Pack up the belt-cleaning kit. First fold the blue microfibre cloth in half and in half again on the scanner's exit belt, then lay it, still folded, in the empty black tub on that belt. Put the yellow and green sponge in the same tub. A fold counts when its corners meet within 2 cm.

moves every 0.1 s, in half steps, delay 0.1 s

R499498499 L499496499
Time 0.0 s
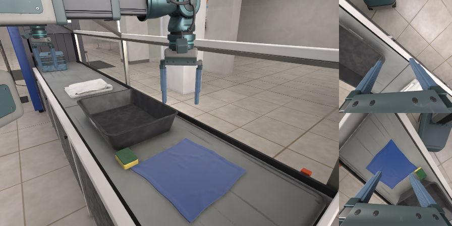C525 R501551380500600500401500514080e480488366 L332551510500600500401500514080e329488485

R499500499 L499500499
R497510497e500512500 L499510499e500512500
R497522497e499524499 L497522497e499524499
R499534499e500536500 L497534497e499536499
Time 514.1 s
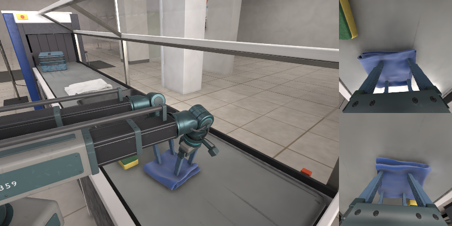C525 R506626397482597518430500428069e495565373 L489627413516597484570500571070e457565410

R497506500487500485500 L499504499512500511500
R497506497484500482500 L499504499512500513500
R497502497485500484500 L499502499512500513500
R499500499
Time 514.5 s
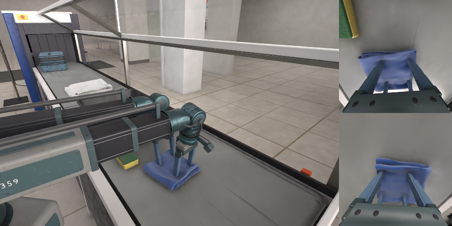C525 R506628397491599509430501428069e490565377 L489628413509599491570500571070e461565407

R499498499497500497500
hold
hold
R499500499 L499500499
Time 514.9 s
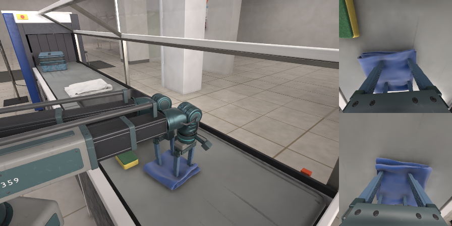C525 R506628397494600507430501428069e488565379 L489628413507600493570500571070e463565405

R499504499 L499504499
R499506499 L499506499
R499504499 L499504499
hold
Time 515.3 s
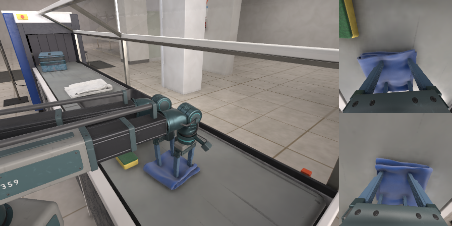C525 R506629397494600507430501428069e488567379 L489629413507600493570500571069e463567405

hold
R499502499499500501494 L499502499501500501494
hold
hold
R499502499500500500500
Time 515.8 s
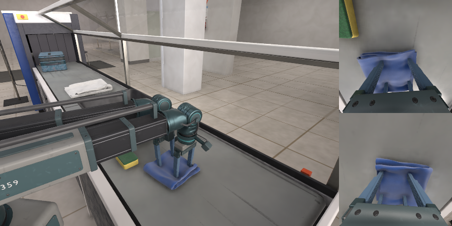C525 R505629397494600506430500428066e489567379 L489629413507600494570500571069e464567405

R500502500500500500494 L499502499500500500494
hold
R501502501500500500494 L501502501500500500494
hold
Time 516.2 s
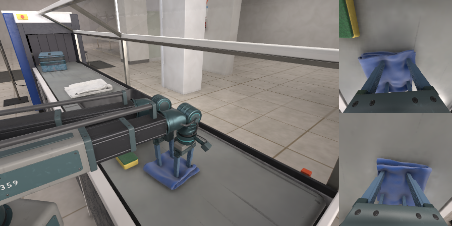C525 R505629397494600506430500428062e488567379 L489629412506600494570500571063e463567404

R501502501500500500494 L501502501500500500494
hold
R501502501500500500494 L503502503500500500494
hold
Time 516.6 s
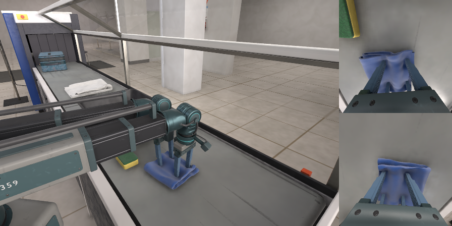C525 R505629397494600506430500428056e488567379 L489629412506600494570500571056e463567404

R503502503500500500494 L503502503499500499494
hold
R503502500500500500494 L501502501500500500494
hold
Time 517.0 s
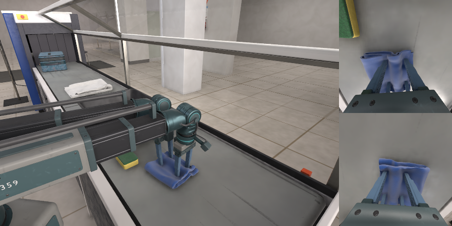C525 R505629397494600506430500428050e488567379 L489629412507600493570500571049e463567405

R503502500500500500494 L501502501500500500494
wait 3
R503502503
L501502501500500500496
R503502500500500500504 L501502501500500500504
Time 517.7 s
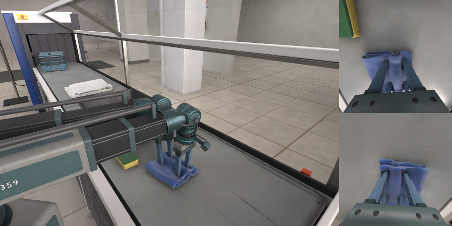C525 R505629397494600506430500428044e488567379 L489629412506600493570500572042e463567405

L501502501500500500504
L503502503500500500504
L503502503500500500504
R503502503500500500504 L501502501500502500504
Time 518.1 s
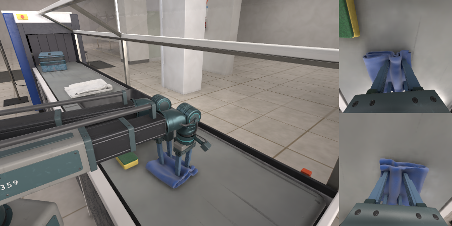C525 R505629397494600506430500428041e488567379 L489629412506600493570500572037e463567405

L501502501500502500504
R504502502500500500504 L501502501500500500504
hold
R503502500501500501504 L503502503501500499504
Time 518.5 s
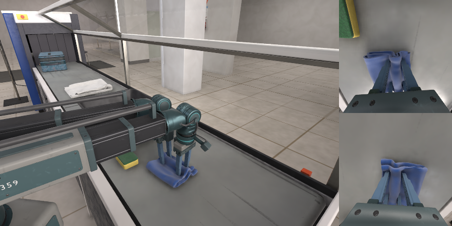C525 R505629397494600506430500428036e488567379 L489629412506600493570500571032e463567405

hold
R503502500500500500504 L501502501500500500504
hold
R503502503500500500504 L503502503500500500504
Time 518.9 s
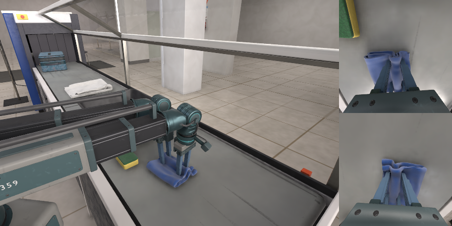C525 R505629397494600506430500428031e488567379 L489629412507600494570500571028e463567405

R503502503500500500490 L503502503500500500490
R503502500500500500490 L503502503500500500490
R503502500500500500490 L503502503500500500490
R503502500500500500490 L503502503500500500490
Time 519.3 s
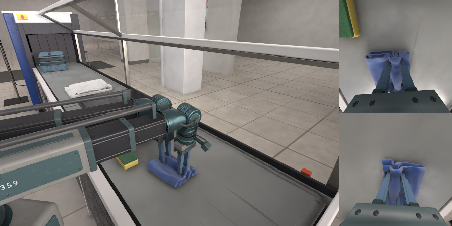C525 R505629397494600506430501428023e488567379 L489629412506600493570500571021e463567405

R504502502500500500490 L503502503500500500490
R504502502500500500490 L503502503500500500490
R504502502500500500490 L503502503500500500490
L503502503501500499490
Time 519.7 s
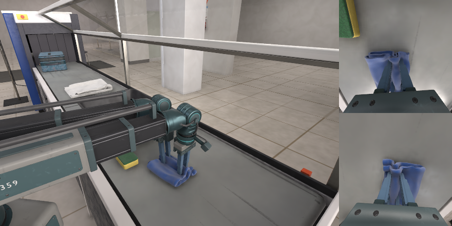C525 R505629397494600507430501428021e488567379 L489629412506600493570500571018e463567405

L503502503501500499491
R504502502506500492500 L503502503509500492500
R504498502517500483500 L503498503517500483500
R504494502524500476500 L503494503524500476500
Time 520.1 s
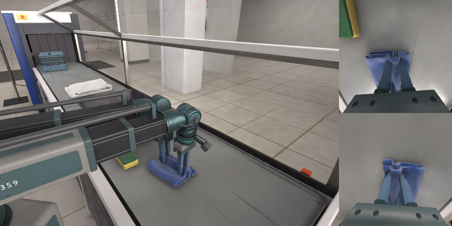C525 R505629397497600509431505428020e485567375 L489629412510599497570495571018e459567401

R505490503526500475500 L504490504526500475500
R508484506527500473500 L508484509526500475500
R513476512527500473490 L512476513527500473500
R515470514527500473500 L513470515527500473500
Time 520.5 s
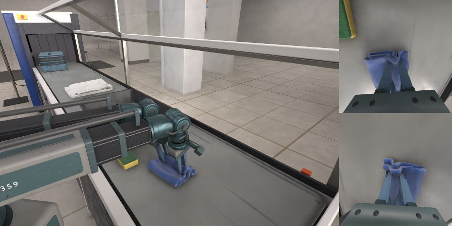C525 R505627397512596525433526431019e477567368 L489628413524596512568474569017e452567394

R513464515526500475500 L512464513526500475500
R511466512521500479491 L509466513521500479500
R508472509515500484491 L506472510515500484500
R505480506509500492492 L504482507508500491500
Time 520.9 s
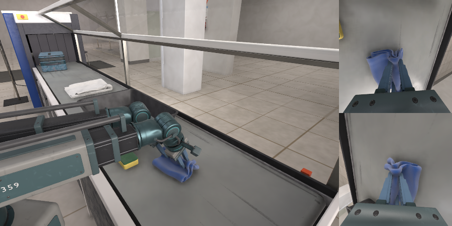C525 R508622400527587540439548437017e469567361 L492622416540587528562452562017e444567387

R503488500504500496500
L499494501
hold
hold
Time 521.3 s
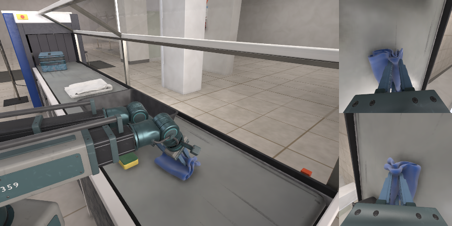C525 R509620401530585544441553439017e468567360 L493620416544585530560448561017e443567387

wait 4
R499488499e500492500 L497488500e499492496
R499472499e500478500 L497472500e499478496
R499456499e499462499 L497456500e499462496
R499444499e497456497 L497444500e498456494
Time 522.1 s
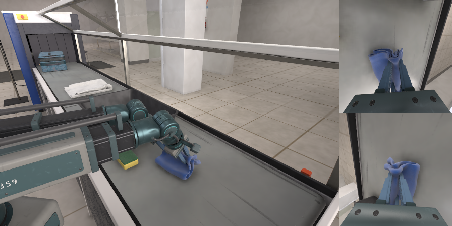C525 R509617401530585544441553439017e468565360 L493617416544585530560448561017e443565386

R500442500e496454496 L497442500e498454494
R499448499e499456499 L499448499e500456497
R499460499e501464501 L499460499e504464499
hold
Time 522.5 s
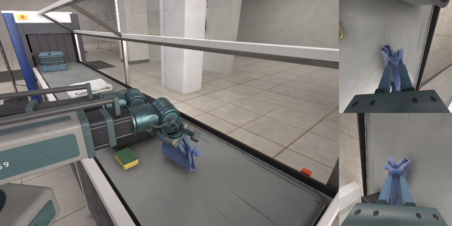C525 R509607401531584544441553439017e468555360 L493607416544585531560447561017e443555386

hold
hold
hold
R518476511512500489500 L516476512513498488500
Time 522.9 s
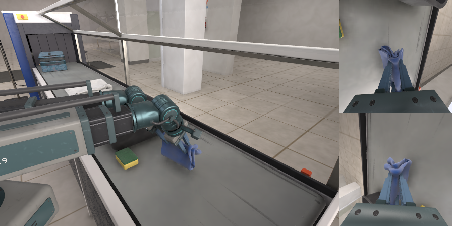C525 R509606401530585544441553439017e468553360 L493606416544585530560448561017e443553386

R537454524523500477500 L535454525524498479500
R538442531529500472500 L536444532527498473500
R529438539529500472500 L527438540529500472500
R515434548529502472500 L515434548529502472500
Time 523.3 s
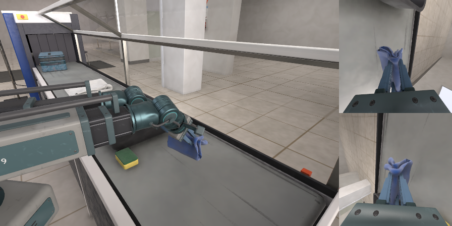C525 R516598406542572556450569448017e468553358 L500598422554572543550431552017e443553384

R505430554527504471500 L506430556527504471500
R496430559526504472500 L497430564526504472500
R489432563526506475500 L493432568524504476500
R478438562521506479500 L480438568521506479500
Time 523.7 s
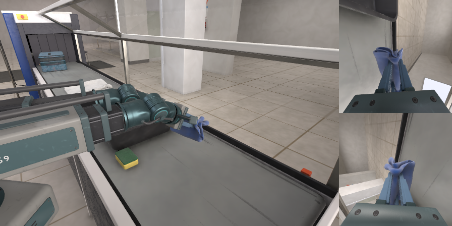C525 R517585419555551566464586464017e462553362 L501585434568551553537414536016e437553388

R464444562518506481500 L466446567518506481500
R452452561515506484500 L453454565515506484500
R444460557512506487500 L448462562512504487500
R439470554508504491500 L441470560508504491500
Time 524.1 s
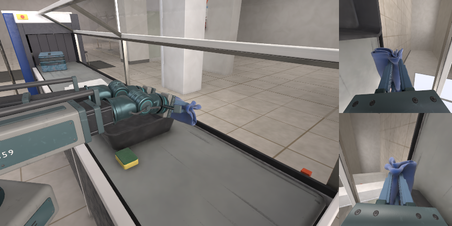C525 R509576432564536568473593476017e452553370 L494576449576536554527407524016e427553399

R436478554506506492500 L438476557506504492500
R433482551504506496500 L436482554506506495500
R430486548504506496500 L433486554504506496500
R428488545503504497500 L432488550
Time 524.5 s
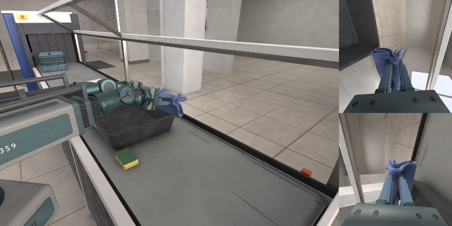C525 R495572444568531567476595480017e440553380 L481572461579531552524405520016e414553410

R428490542503504497500 L430490548501502499500
R428492542501504499500 L429494547501502499500
R429496544 L429496549501502501500
R431498545500502500500 L429498549501502501500
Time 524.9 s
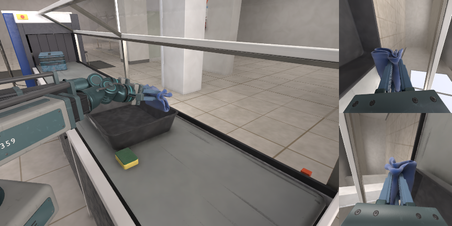C525 R478571455570529565477596482017e424553391 L465572473581530551523405519016e397553422

R431498545 L429498549
R427498541500502500500 L426498544
R424500532499502501500 L424500538499502501500
R422506524498502504500 L419504529497502503500
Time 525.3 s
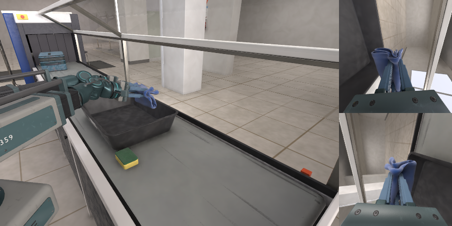C525 R464572464570530565476595481017e416553398 L451572482581531550524405519016e388553429

R420512518495502507500 L417510520497500505500
R420522512492502509500 L417520515495500510500
R422532508489502512500 L418530513491500514500
R427546505485502519500 L426544510486498520500
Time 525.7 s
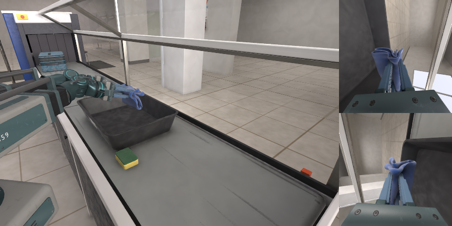C525 R447576468569536563471593478017e403553403 L434576486580537547529407522016e373553434

R438556499481500524500 L436554503484498525500
R458550489483500523500 L457550493486500523500
R478538484486500518500 L477538489487500519500
R492522485 L492520491
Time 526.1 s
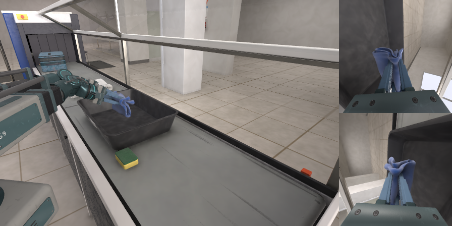C525 R435585468563552558458585469017e396553406 L422586486574552543542415532016e365553437

hold
R500504494497502503500 L499500499
hold
hold
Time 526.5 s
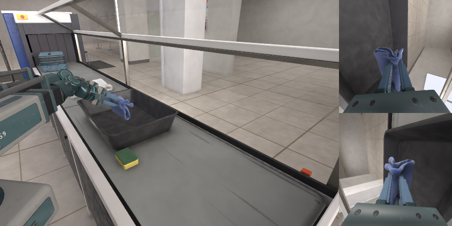C525 R435587468561555557456583467017e396553406 L422588486572555542544417533016e365553437

L501500499
R502510493e503510497 L501510499e503510500
R502526496e503526497 L500526500e501526501
R502542496e503540500 L499540499e501540501
R502548496e503544500 L499546499e503544500
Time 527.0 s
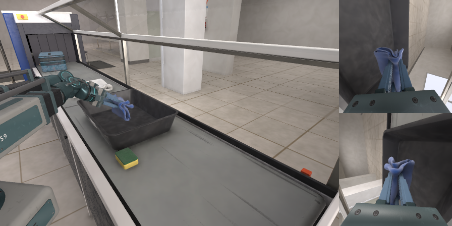C525 R435590468561555557456583467017e396555407 L422590486572556542545417533016e366555437

R500546494e501546499 L499544499e501546501
R500534494e501534499 L500532500e501534501
R500516494e501516499 L500514500e501516501
hold
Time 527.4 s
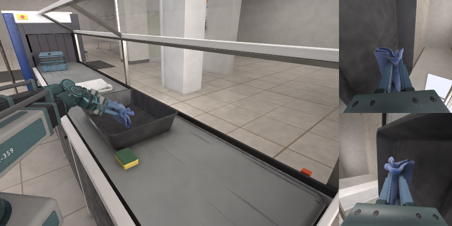C525 R435599468561555557456583467017e396564407 L422599486572555542545417533016e366564437

hold
hold
hold
R503524497489500512500 L500524500492500512500
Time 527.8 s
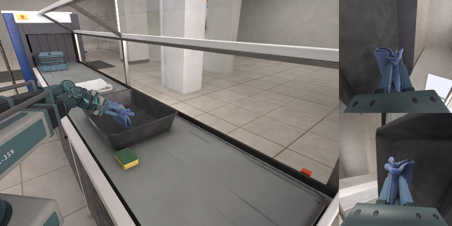C525 R435600468561555557456583467017e396565407 L422600486572555542545417533016e366565437

R506548498483500523500 L504546502483500523500
R511556504480500529500 L509554508480500529500
R517550507478500527500 L515550511481498527500
R525542513480502523500 L523542517483498523500
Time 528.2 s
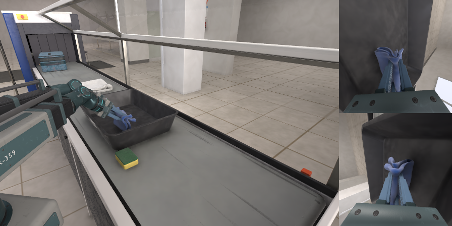C525 R436608469552569550445572458016e400565411 L423609487563570535556429542016e371565441

R532536518483502520500 L530534522484500522500
R534532521486500520500 L531530523486500520500
R533530519484500522500 L533528522486500520500
R531528520483500520500 L533528522484500522500
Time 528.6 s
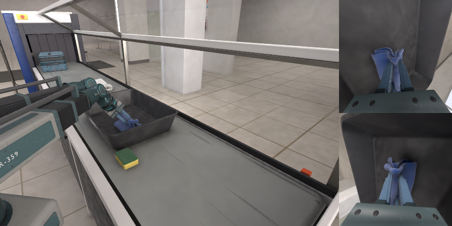C525 R443616473540581542435558451016e411565421 L429616491551582527566443549016e383565451

R530528519482500522500 L530528522484500522500
R522522513485500519500 L522522516486500520500
R512514505489500515500 L512514508489500515500
R503506500492500509500 L504504502494500508500
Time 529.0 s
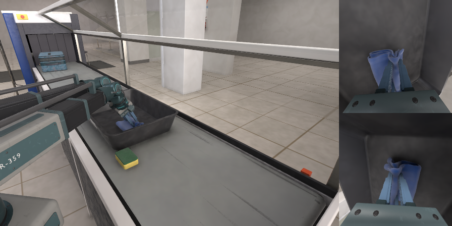C525 R448622477528591532427541445016e425565433 L435622495538591517573459554016e398565463

hold
hold
hold
R499506496492500509500 L496506498492500512500
